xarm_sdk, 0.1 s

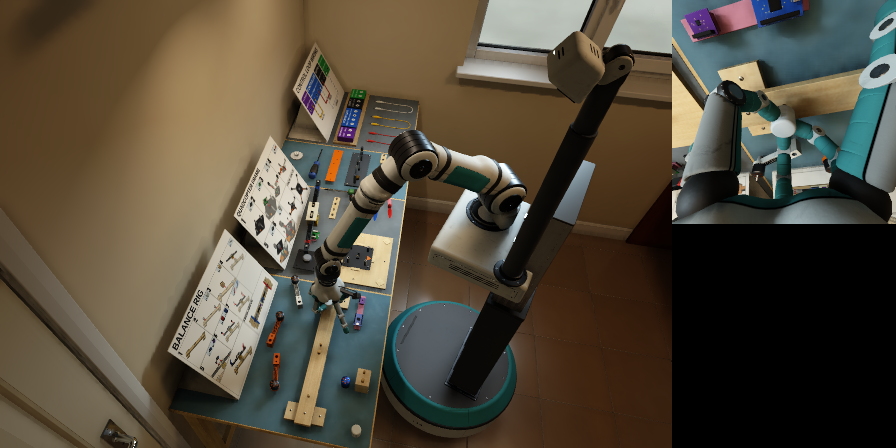R 408 383 46, 0 0 -100, 73 69 0, 20, tips 0 -20 130, 112 -36 130, 10 14 131, -10 13 131, -111 -36 130. Base. Camera -18 1058 1378, 33 -56 -76, -86 -52 1
arm.set_servo_cartesian([408.2, 382.5, 45.9, 179.9, 0.1, 133.5])
arm.set_gripper_position(108)
arm.move_thumb(0.0, -20.3, 130.1)
arm.move_index(111.5, -36.4, 129.8)
arm.move_middle(10.5, 13.8, 131.5)
arm.move_ring(-9.8, 13.4, 131.5)
arm.move_little(-110.7, -36.1, 129.8)
base.move(0.0, 0.0, 0.0)

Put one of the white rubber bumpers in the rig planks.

arm.set_servo_cartesian([406.3, 381.4, 44.6, 180.1, 0.2, 133.5])
arm.set_gripper_position(28)
arm.move_thumb(0.0, -3.9, 118.9)
arm.move_index(112.1, -36.6, 129.1)
arm.move_middle(1.4, -0.8, 120.3)
arm.move_ring(-1.5, 0.2, 120.9)
arm.move_little(-111.6, -36.5, 128.9)
